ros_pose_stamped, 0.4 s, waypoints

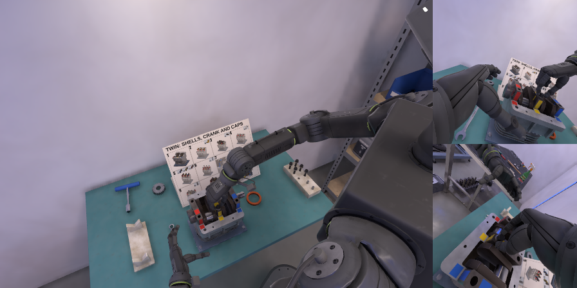R 433 64 227, 0 0 -100, 34 94 0, 9, tips 13 24 104, 14 53 106, 5 38 58, -8 34 52, -18 34 47. L 416 206 226, 13 -92 -36, -98 -7 -19, 81, tips 12 25 95, 18 -104 95, 3 -104 96, -10 -104 93, -24 -101 75. Base. Camera 137 363 976, 48 -50 -72, -75 -66 -4
right_pose: {position: {x: 0.4334, y: 0.0642, z: 0.2270}, orientation: {x: -0.172, y: -0.985, z: -0.001, w: 0.001}}
right_gripper: {position: 0.0087}
right_thumb: {thumb_x: 0.0128, thumb_y: 0.0242, thumb_z: 0.1044}
right_index: {index_x: 0.0137, index_y: 0.0531, index_z: 0.1055}
right_middle: {middle_x: 0.0053, middle_y: 0.0379, middle_z: 0.0583}
right_ring: {ring_x: -0.0084, ring_y: 0.0345, ring_z: 0.0524}
right_little: {little_x: -0.0182, little_y: 0.0337, little_z: 0.0472}
left_pose: {position: {x: 0.4165, y: 0.2057, z: 0.2265}, orientation: {x: 0.563, y: -0.601, z: 0.466, w: 0.324}}
left_gripper: {position: 0.0806}
left_thumb: {thumb_x: 0.0124, thumb_y: 0.0251, thumb_z: 0.0950}
left_index: {index_x: 0.0176, index_y: -0.1035, index_z: 0.0953}
left_middle: {middle_x: 0.0034, middle_y: -0.1039, middle_z: 0.0962}
left_ring: {ring_x: -0.0104, ring_y: -0.1045, ring_z: 0.0928}
left_little: {little_x: -0.0244, little_y: -0.1007, little_z: 0.0752}
base: {forward: 0.0000, left: 0.0000, turn_left: 0.000}

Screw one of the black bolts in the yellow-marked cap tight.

right_pose: {position: {x: 0.4334, y: 0.0643, z: 0.2270}, orientation: {x: -0.172, y: -0.985, z: -0.001, w: 0.001}}
right_gripper: {position: 0.0000}
right_thumb: {thumb_x: 0.0037, thumb_y: 0.0322, thumb_z: 0.1044}
right_index: {index_x: 0.0229, index_y: 0.0451, index_z: 0.1051}
right_middle: {middle_x: 0.0053, middle_y: 0.0379, middle_z: 0.0574}
right_ring: {ring_x: -0.0084, ring_y: 0.0345, ring_z: 0.0525}
right_little: {little_x: -0.0181, little_y: 0.0337, little_z: 0.0473}
left_pose: {position: {x: 0.4164, y: 0.2056, z: 0.2265}, orientation: {x: 0.563, y: -0.601, z: 0.466, w: 0.324}}
left_thumb: {thumb_x: 0.0129, thumb_y: 0.0258, thumb_z: 0.0940}
left_index: {index_x: 0.0175, index_y: -0.1038, index_z: 0.0948}
left_middle: {middle_x: 0.0035, middle_y: -0.1047, middle_z: 0.0964}
left_little: {little_x: -0.0243, little_y: -0.1003, little_z: 0.0758}
